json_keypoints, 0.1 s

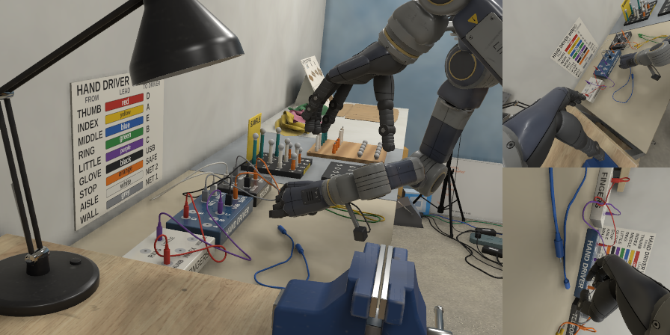R 473 -242 50, 17 -81 -56, 98 21 -1, 8, tips 18 30 107, 18 64 108, 6 43 74, -10 40 66, -21 39 60. L 480 168 338, 5 2 -100, -59 81 -2, 96, tips 15 12 123, 21 -106 124, 4 -106 125, -13 -107 122, -28 -104 102. Base. Camera 745 901 500, -15 -95 -28, -99 14 6
{"right": {"points": [453.3, -144.2, 116.8, 459.4, -244.5, 49.8, 487.3, -238.7, 49.6], "thumb": [17.5, 30.1, 106.7], "index": [17.9, 63.9, 108.0], "middle": [5.9, 43.3, 74.5], "ring": [-9.8, 40.4, 66.2], "little": [-20.6, 39.3, 59.7]}, "left": {"points": [474.1, 166.3, 458.0, 446.1, 215.0, 337.1, 514.4, 121.3, 339.2], "thumb": [15.1, 12.0, 123.1], "index": [21.1, -105.7, 124.2], "middle": [4.0, -106.2, 125.3], "ring": [-12.5, -106.9, 121.5], "little": [-28.1, -104.4, 102.2]}, "base": [0.0, 0.0, 0.000]}

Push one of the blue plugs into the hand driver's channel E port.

{"right": {"points": [454.0, -146.7, 111.5, 460.3, -247.0, 44.3, 488.1, -241.1, 44.1], "thumb": [18.1, 30.2, 106.0], "index": [17.9, 64.1, 107.7], "middle": [5.8, 43.3, 74.6], "ring": [-9.9, 39.7, 66.0], "little": [-21.2, 39.3, 59.5]}, "left": {"points": [474.1, 165.9, 458.1, 446.0, 214.8, 337.3, 514.3, 121.1, 339.2]}, "base": [-0.1, 0.1, 0.000]}
